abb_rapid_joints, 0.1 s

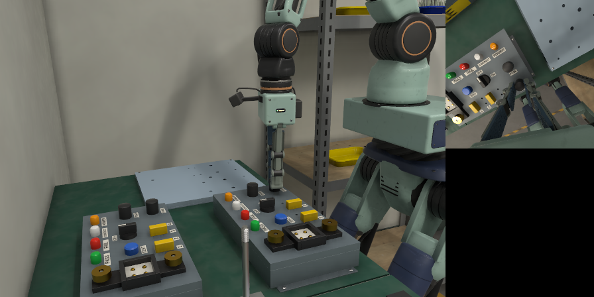R joints 9 24 15 135 -17 23 -143, 367 29 66, 0 0 -100, -27 -96 0, 22. Torso joints 380. Base. Camera 713 704 348, -31 -91 -28, -94 33 -3
MoveAbsJ [8.8,24.1,15.3,134.7,-16.7,22.6,-143.4], vmax, fine, tool0;
g_MoveTo 22.3;
Set_torso [379.8];
Set_base [0.0,0.0,0.0];

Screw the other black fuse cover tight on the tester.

MoveAbsJ [3.6,23.7,9.5,134.5,-10.6,22.3,-124.7], vmax, fine, tool0;
g_MoveTo 0.0;
Set_base [-0.1,0.1,0.0];
